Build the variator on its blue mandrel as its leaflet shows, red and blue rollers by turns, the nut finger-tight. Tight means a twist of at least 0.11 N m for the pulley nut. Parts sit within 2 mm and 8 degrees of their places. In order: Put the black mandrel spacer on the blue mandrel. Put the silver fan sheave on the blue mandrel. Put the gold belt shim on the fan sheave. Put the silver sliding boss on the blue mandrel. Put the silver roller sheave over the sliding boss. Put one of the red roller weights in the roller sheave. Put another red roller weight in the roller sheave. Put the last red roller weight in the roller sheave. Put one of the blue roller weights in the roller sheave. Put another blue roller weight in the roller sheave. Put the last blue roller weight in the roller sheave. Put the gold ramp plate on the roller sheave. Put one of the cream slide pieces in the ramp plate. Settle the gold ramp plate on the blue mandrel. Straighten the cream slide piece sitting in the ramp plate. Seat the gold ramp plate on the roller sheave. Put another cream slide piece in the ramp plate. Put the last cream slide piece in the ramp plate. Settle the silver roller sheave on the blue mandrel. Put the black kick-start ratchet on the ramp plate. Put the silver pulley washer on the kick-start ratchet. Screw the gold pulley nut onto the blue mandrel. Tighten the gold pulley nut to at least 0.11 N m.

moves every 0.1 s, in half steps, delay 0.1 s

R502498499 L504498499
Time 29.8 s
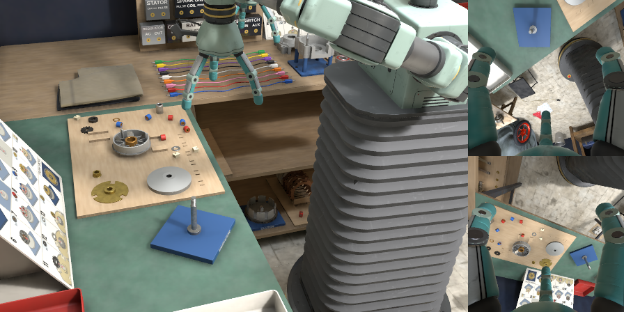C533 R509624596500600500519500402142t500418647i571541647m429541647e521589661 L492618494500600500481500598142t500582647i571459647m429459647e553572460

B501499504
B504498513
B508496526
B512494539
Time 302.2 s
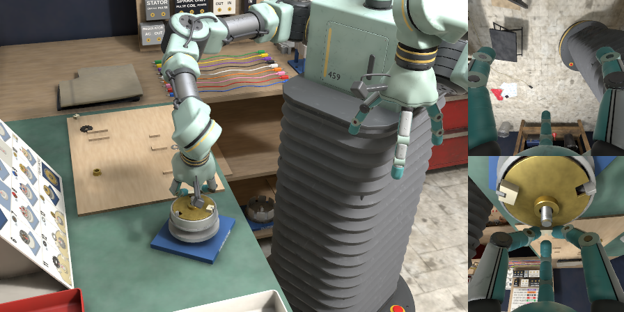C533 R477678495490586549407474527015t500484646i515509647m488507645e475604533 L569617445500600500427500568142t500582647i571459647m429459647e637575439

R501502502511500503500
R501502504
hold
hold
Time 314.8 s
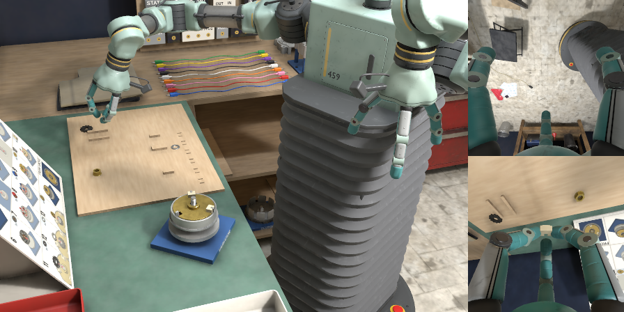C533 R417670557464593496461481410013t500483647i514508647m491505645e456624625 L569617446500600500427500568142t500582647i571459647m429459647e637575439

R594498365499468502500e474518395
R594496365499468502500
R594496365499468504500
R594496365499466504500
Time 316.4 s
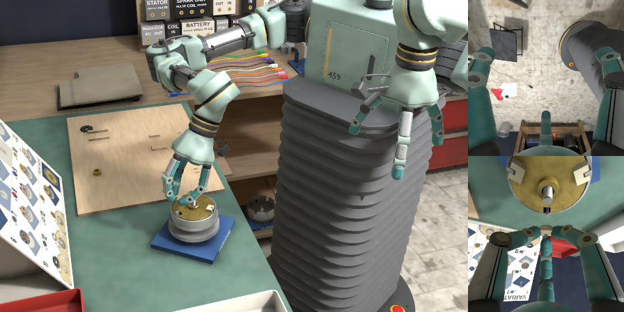C533 R471672476464589471526480406013t500483646i514508647m491506645e460628556 L569617445500600500427500568142t500582647i571459647m429459647e637575439

hold
hold
hold
hold
hold
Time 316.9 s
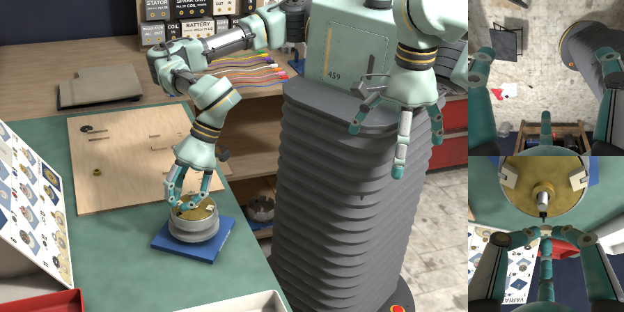C533 R471674476464589471526479406013t500483646i514508647m491506645e460628556 L569617445500600500427500568142t500582647i571459647m429459647e637575439

R499498504
R497498505
R497498505
hold
hold
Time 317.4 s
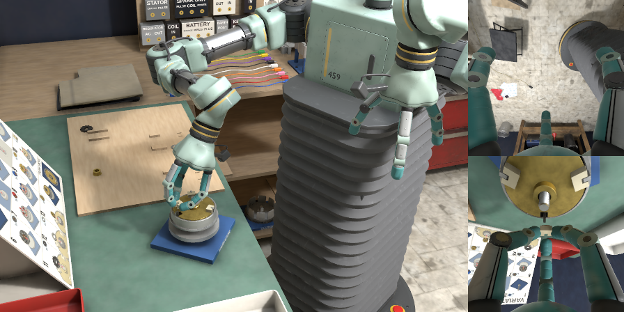C533 R470674476464589471526479406013t500483646i514508647m491506645e460629556 L569617445500600500427500568142t500582647i571459647m429459647e637575439

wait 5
R502500508499500498500e499500502
R503502510e497500505
R501506510499502498500
R502506506
R501506504499500498500
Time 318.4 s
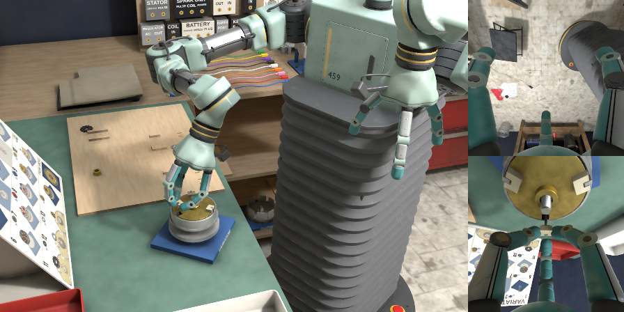C533 R471675477465589471525479406013t500483646i514508647m491506645e460629557 L569617445500600500427500568142t500582647i571459647m429459647e637576439

R501504504
R501502502
hold
hold
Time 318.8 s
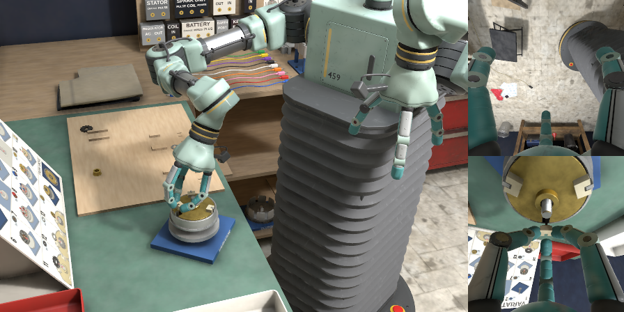C533 R471676478466589471525479406013t500483646i514508647m491506645e460629558 L569617445500600500427500568142t500582647i571459647m429459647e637576439

hold
R501498504
R501500504
hold
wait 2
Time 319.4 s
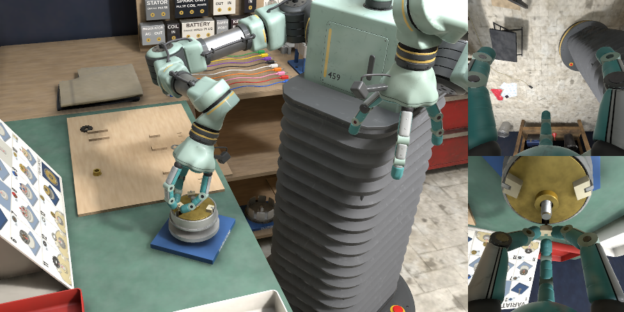C533 R471676478466589471525479406013t500483646i514508647m491506645e460630558 L569617445500600500427500568142t500582647i571459647m429459647e637576439

R501500502
R501502502
R501504502
R501504502
R501504502
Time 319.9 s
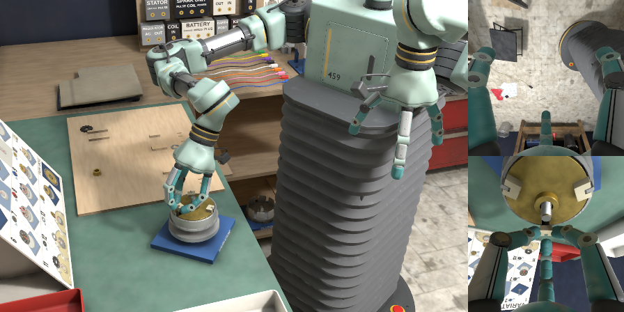C533 R471677478466589471525479406013t500483646i514508647m491506645e460630558 L569617445500600500427500568142t500582647i571459647m429459647e637576439

R501502502
hold
hold
hold
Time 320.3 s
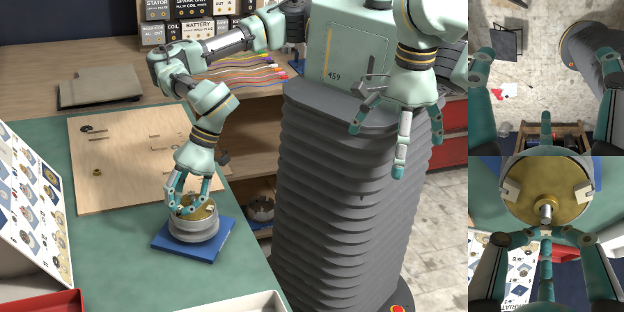C533 R471678477466589471525479406013t500483646i514508647m491506645e460631558 L569617445500600500427500568142t500582647i571459647m429459647e637576439

R501500502495502505500e496484501
R499500502492502508500e494476502
R499500502489500511500e493470504
R497500503490498511500e495478503
hold
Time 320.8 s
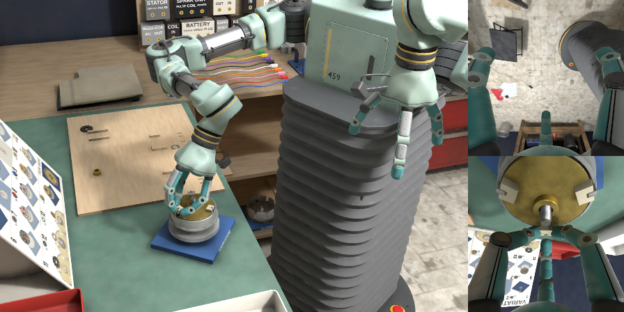C533 R471678477461586467526476406013t500483646i514508647m491506645e459626558 L569617445500600500427500568142t500582647i571459647m429459647e637575439

hold
hold
hold
hold
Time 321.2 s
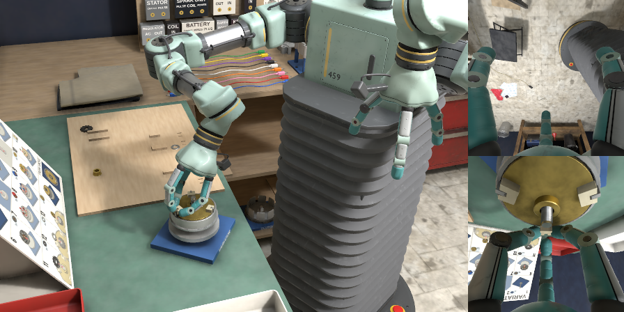C533 R470678477460585465527475407013t500483646i514508647m491506645e459625558 L569617445500600500427500568142t500582647i571459647m429459647e637576439

Rt500502499i498498499
Rt500499500i499500500
Rt500498500i501501500m499501500
Ri502501500m498501500
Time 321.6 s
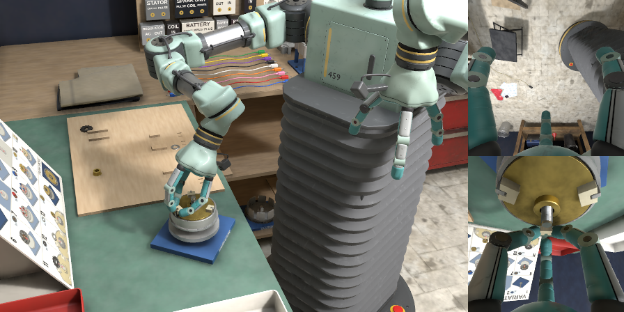C533 R470678477460585465527475407014t500482646i515509647m491506645e459625558 L569617445500600500427500568142t500582647i571459647m429459647e637576439

hold
Ri501500500
Rt500501500m499501500
R499496504m496502501
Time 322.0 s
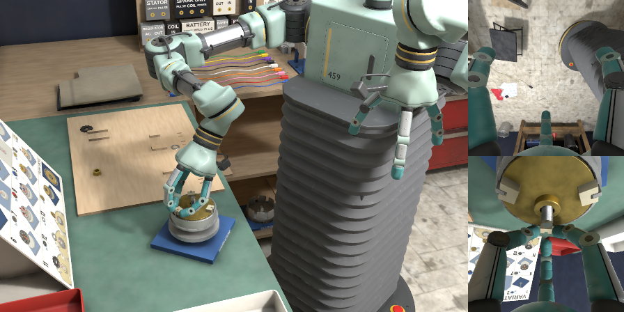C533 R470678477460585465527475407018t500481646i516510647m489507645e458626558 L569617445500600500427500568142t500582647i571459647m429459647e637576439

R498496507m496502501
Rm496502501
R501498502
R505498497i499499499
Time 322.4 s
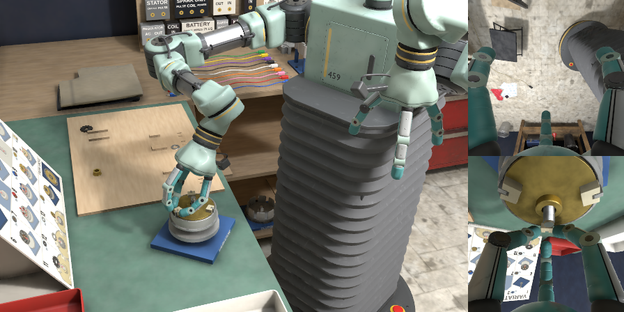C533 R470678478460585465527475407020t500482646i517510647m485509646e458625559 L569617445500600500427500568142t500582647i571459647m429459647e637576439

R507498496
hold
hold
R499496504
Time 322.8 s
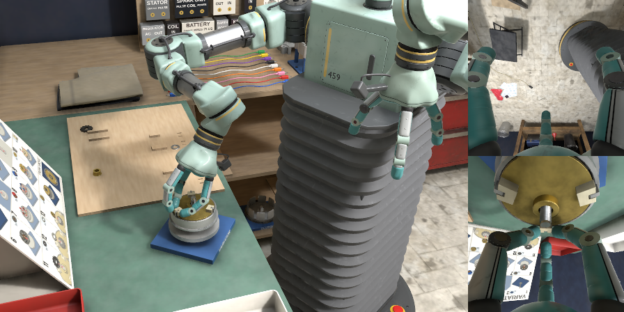C533 R470678477460585465527475407020t500482646i516509646m485509646e459625558 L569617445500600500427500568142t500582647i571459647m429459647e637576439

R497494505t500497500i502501500m498501500
R497492505
R499490504501500498500
R501490504505500495500
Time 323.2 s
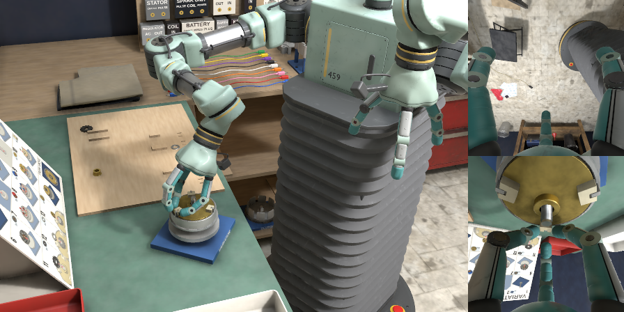C533 R470678477460585465527475407024t500479646i517510646m483510646e458625558 L569617445500600500427500568142t500582647i571459647m429459647e637576439

R502490506511500487500
R503488505520500476500
R506484507528502466500t500501500
R506482507533500460500
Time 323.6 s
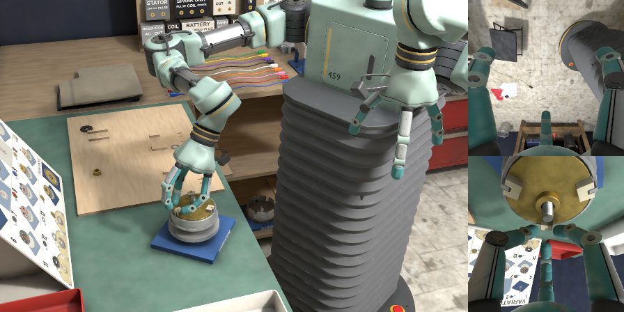C533 R471676478468590472525480405025t500479646i517510646m483510646e459623557 L569617445500600500427500568142t500582647i571459647m429459647e637576439

R508482508529500463500
R506486507522500473500
R505490505512500484500
hold
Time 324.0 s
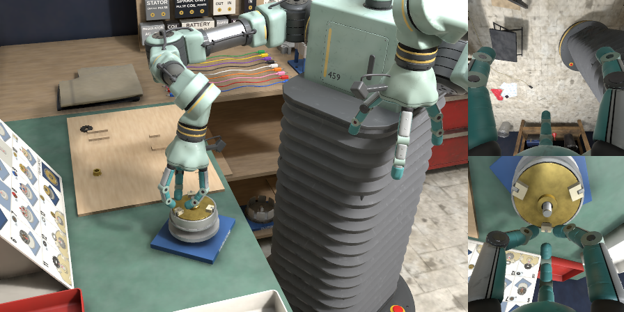C533 R472674479486598488522491403024t500480646i518510646m483510646e460620554 L569617445500600500427500568142t500582647i571459647m429459647e637576439

R501496504
hold
hold
R499486502
R501476504502494499500
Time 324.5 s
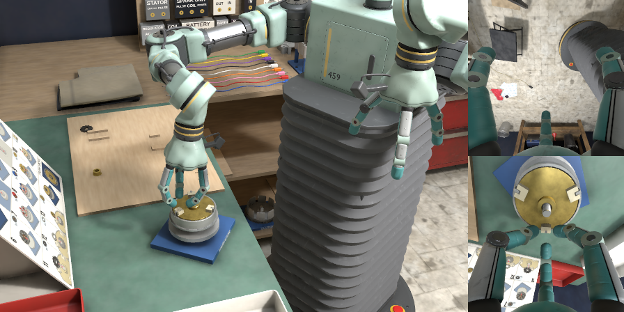C533 R472674479488599489522492403024t500480646i518510646m483510646e460620553 L569617445500600500427500568142t500582647i571459647m429459647e637576439

R504474507506478498500
R509482512510456499500t500495500i504502500m496502500
R514490515514426498500t500487500i511506500m488506500
R520494520517404495500t500479500i518510500m482510500
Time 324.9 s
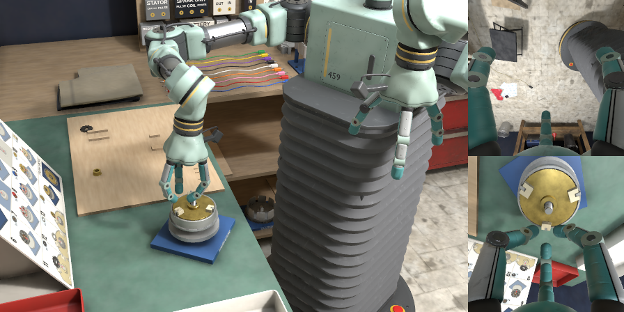C533 R473671480490599491536495407028t500478646i519511646m481511646e460616553 L569617445500600500427500568142t500582647i571459647m429459647e637576439

R523496523519390493500t500475500i523513500m477513500
R523496523518390491500t500473500i525514500m476514500
R520502520514408490500t500474500i524514500m476514500
R516508514510432491500
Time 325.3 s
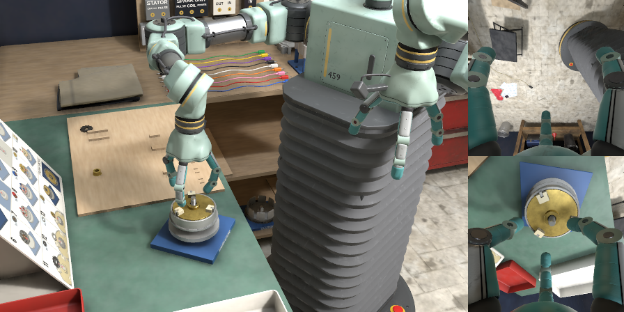C533 R477671484497600498583501445086t500448647i544525647m456525647e460611553 L569617445500600500427500568142t500582647i571459647m429459647e637576439

R508514508505460495500
R503516505501480498500
R501512504
hold
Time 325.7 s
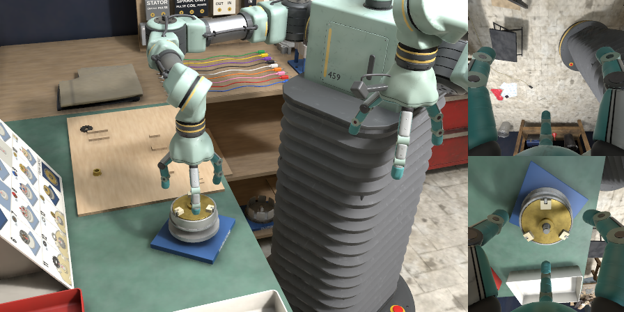C533 R479673485501600501594499466114t500434647i556532647m444532647e460612553 L569617445500600500427500568142t500582647i571459647m429459647e637576439

hold
hold
R501504504
R501510504
R501522504
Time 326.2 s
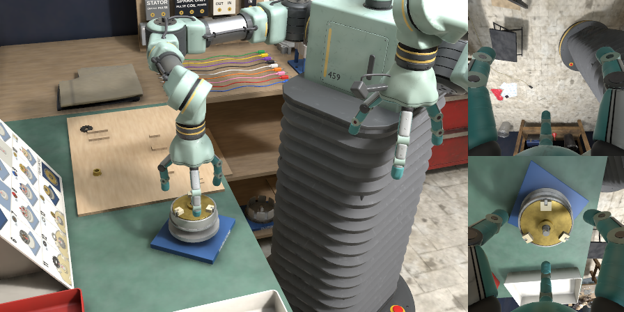C533 R479674485501600501594499467115t500434647i557532647m443532647e460612553 L569617445500600500427500568142t500582647i571459647m429459647e637576439

R501534502499502502500
R501542502
R503542503
R501534504
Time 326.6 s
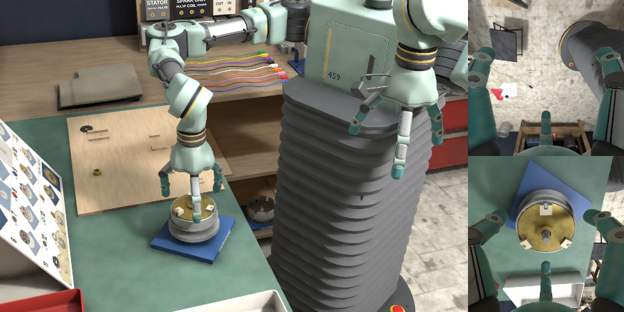C533 R479680485500600500594500466115t500434647i557532647m443532647e460617553 L569617445500600500427500568142t500582647i571459647m429459647e637576439

R501524504
hold
R501504502
hold
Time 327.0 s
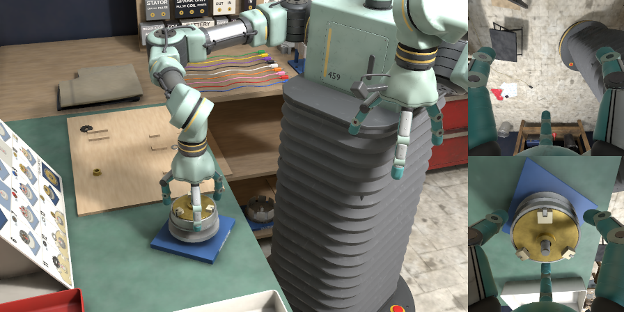C533 R479684485500600500594500466115t500434647i557532647m443532646e460619553 L569617445500600500427500568142t500582647i571459647m429459647e637576439

Rt500507500i497498500m504498500
Rt500508500i496498500m505498500
Ri496498500m505497500
Rt500502500i496498500m505497500
Ri496498500m505497500
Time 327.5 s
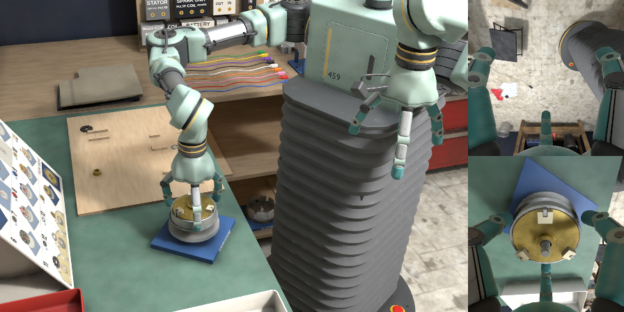C533 R479685485500600500594500466103t500442647i553530647m448530646e460619553 L569617445500600500427500568142t500582647i571459647m429459647e637576439

Ri496498500m505497500
Rt500502500i496498500m501500500
Rt500503500i496498500
Rt500504500i500499500
Rt500501500i497498500m504497500
Rt500505500i492495500m510494500
Rt500509500i486492500m515491500
Rt500510500m515491500
Ri486493499
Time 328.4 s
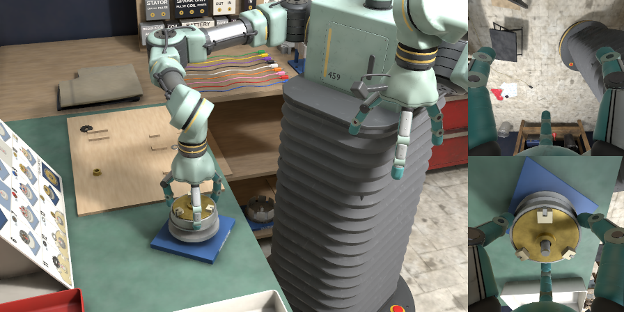C533 R479684485500600500594500466096t500443647i548528647m451528647e461619553 L569617445500600500427500568142t500582647i571459647m429459647e637576439

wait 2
R499498504
R500498506
hold
R500498506
Rt500510499i487491499m516492498
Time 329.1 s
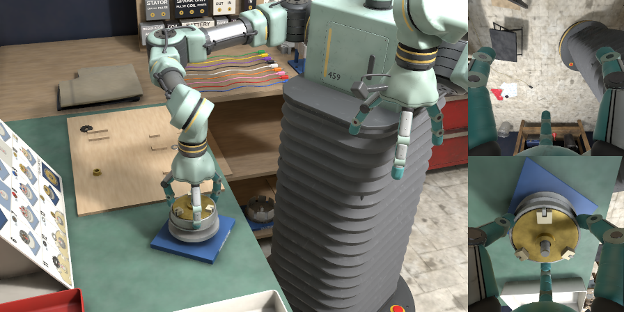C533 R479684485500600500594500466093t500445647i546527647m452527647e460619553 L569617445500600500427500568142t500582647i571459647m429459647e637576439

hold
hold
Rt500506500i493495500m508496500
Rt500501500i499500500m500499500
Rt500499500i501501500m499500500
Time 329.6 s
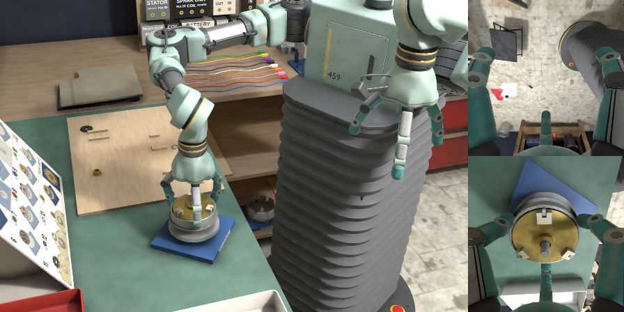C533 R479684485500600500594500466098t500443647i548529647m450529647e460619553 L569617445500600500427500568142t500582647i571459647m429459647e637576439

Rt500498500i502501500m499500500
R501498504t500497500i503501500m498500500
Rt500493500i508504500m495503500
Rt500493500m493504500
Rt500495500m495503500
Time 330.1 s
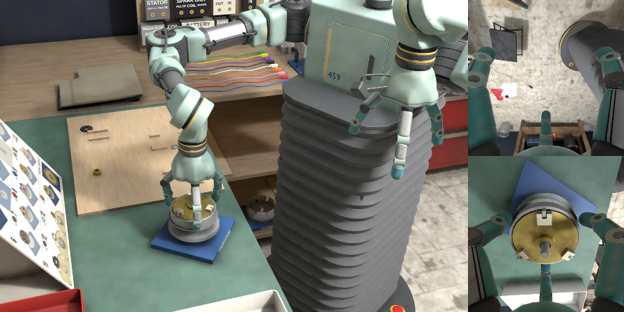C533 R479685485500600500594500466110t500437647i554532647m445532647e460619553 L569617445500600500427500568142t500582647i571459647m429459647e637576439

Ri502501500m499501500
Ri501500500
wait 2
R501494502
R501486502
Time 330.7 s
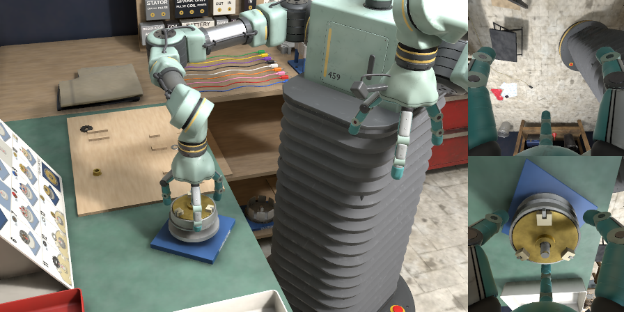C533 R479685485500600500594500466114t500435647i556533647m443533647e460619553 L569617445500600500427500568142t500582647i571459647m429459647e637576439

R501472502
R501456502
R501442504
R501436504
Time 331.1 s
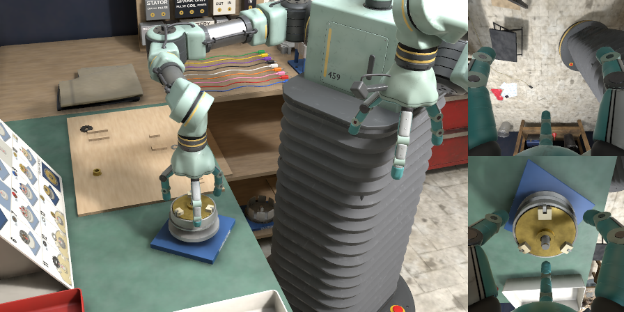C533 R479679485500600500594500466114t500435647i556533647m443533647e460615553 L569617445500600500427500568142t500582647i571459647m429459647e637576439

R501440502
R501454502
R501472502
hold
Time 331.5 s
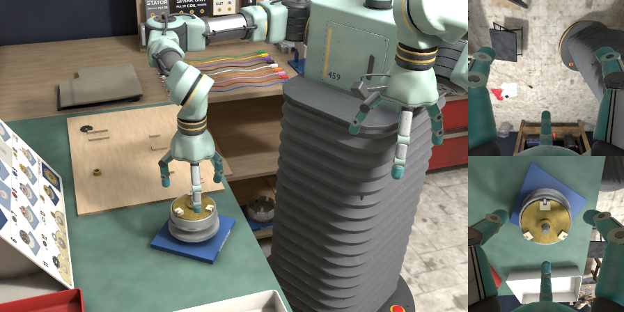C533 R479671485500600500594500466114t500435647i556533647m443533647e460610553 L569617445500600500427500568142t500582647i571459647m429459647e637576439

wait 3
Rt500497500i502501500m498501500
Rt500492501i507504501m493504501
Rt500487500i512506500m488507500
Rt500488500i512507500m488507500
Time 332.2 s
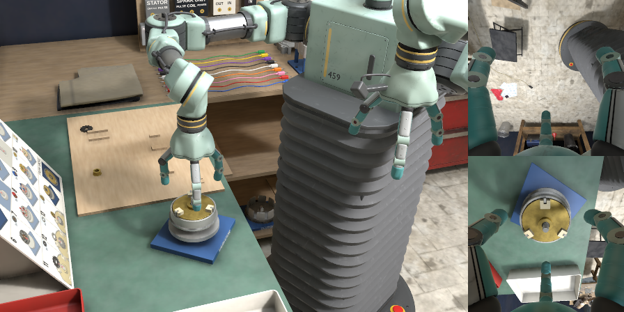C533 R479670485500600500594500466124t500430647i560535647m439535647e460610553 L569617445500600500427500568142t500582647i571459647m429459647e637576439

Ri508504499
Rt500495500
hold
hold
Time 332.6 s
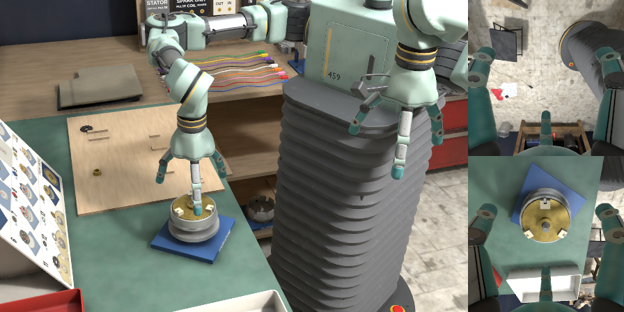C533 R479670485500600500594500466142t500418647i570541647m429541647e460610553 L569617445500600500427500568142t500582647i571459647m429459647e637576439

R493496512
R484496525500502500500t500505500i496498500m504498500
R464496551500506500500t500512500i489494500m510494500
R444498577500510500500m510494500
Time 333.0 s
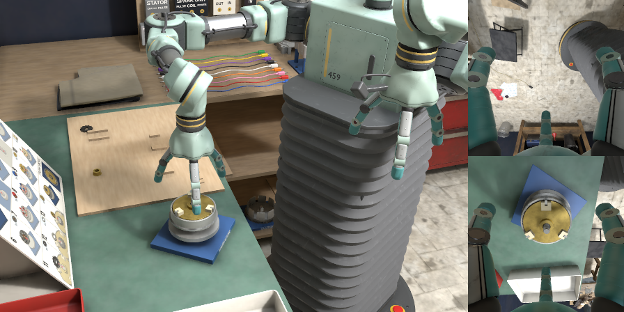C533 R477670487500600500594500465142t500420647i568539647m431540647e458609557 L569617445500600500427500568142t500582647i571459647m429459647e637576439

R422498602500514500500t500509499i490494499m509495499
R410498619500514500500t500506500i490494500m509495500
R404498627499516498500t500506500i490494500m510494500
R402498630499516498500t500506500i489494500m510494500
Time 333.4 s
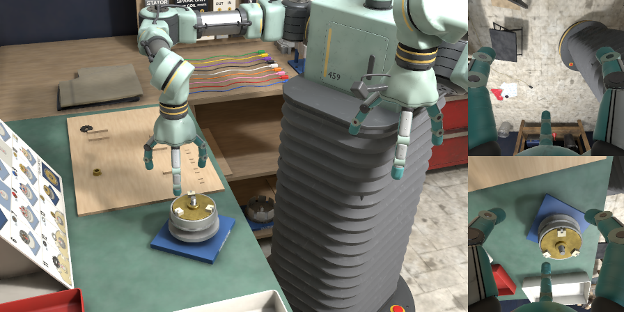C533 R464670504500600500591500458114t500433647i555532646m444533647e452609576 L569617445500600500427500568142t500582647i571459647m429459647e637576439

R402496630502516499500t500507500i490494500m510494500
R402496630502516499500t500507500i490494500m510494500
R404496629502516499500t500508500i489494498m510494500
R402498630500518500500t500509499i489494494m510494496
